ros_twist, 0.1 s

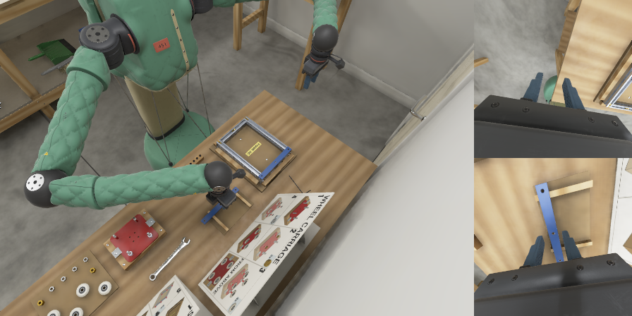R 752 -324 50, 0 0 -100, 100 -1 0, 36. L 692 271 152, -1 0 -100, -1 -100 0, 40. Base. Camera 1018 -549 974, -32 37 -87, 74 67 2

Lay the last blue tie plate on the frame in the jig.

right_twist: {linear: {x: -0.002, y: 0.002, z: -0.048}, angular: {x: 0.00, y: 0.00, z: 0.00}}
right_gripper: {position: 0.036}
left_twist: {linear: {x: 0.000, y: 0.000, z: 0.000}, angular: {x: 0.00, y: 0.00, z: 0.00}}
left_gripper: {position: 0.040}
cmd_vel: {linear: {x: 0.000, y: 0.000}, angular: {z: 0.00}}
